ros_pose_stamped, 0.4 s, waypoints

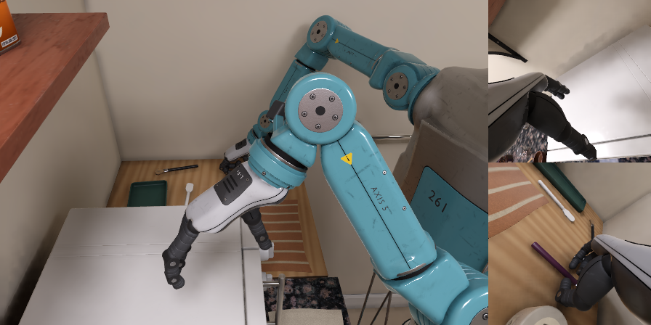R 276 -616 909, -3 -7 -100, 92 -40 0, 11, tips 17 29 107, 18 65 108, 6 43 74. L 549 -4 1317, 0 0 -100, -100 0 0, 96, tips 15 12 123, 21 -106 124, 4 -106 125. Base. Camera 652 301 1704, -32 -73 -60, -92 40 0
right_pose: {position: {x: 0.2763, y: -0.6164, z: 0.9090}, orientation: {x: 0.837, y: 0.546, z: -0.029, w: 0.020}}
right_gripper: {position: 0.0109}
right_thumb: {thumb_x: 0.0172, thumb_y: 0.0285, thumb_z: 0.1065}
right_index: {index_x: 0.0176, index_y: 0.0654, index_z: 0.1078}
right_middle: {middle_x: 0.0064, middle_y: 0.0434, middle_z: 0.0738}
left_pose: {position: {x: 0.5491, y: -0.0039, z: 1.3175}, orientation: {x: 0.707, y: -0.707, z: 0.000, w: 0.000}}
left_gripper: {position: 0.0960}
left_thumb: {thumb_x: 0.0151, thumb_y: 0.0120, thumb_z: 0.1231}
left_index: {index_x: 0.0212, index_y: -0.1056, index_z: 0.1243}
left_middle: {middle_x: 0.0041, middle_y: -0.1062, middle_z: 0.1253}
base: {forward: 0.0000, left: 0.0000, turn_left: 0.000}

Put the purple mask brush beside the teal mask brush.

right_pose: {position: {x: 0.2760, y: -0.6168, z: 0.9066}, orientation: {x: 0.837, y: 0.546, z: -0.031, w: 0.021}}
right_index: {index_x: 0.0177, index_y: 0.0654, index_z: 0.1077}
right_middle: {middle_x: 0.0064, middle_y: 0.0431, middle_z: 0.0741}
base: {forward: -0.0001, left: 0.0000, turn_left: 0.000}
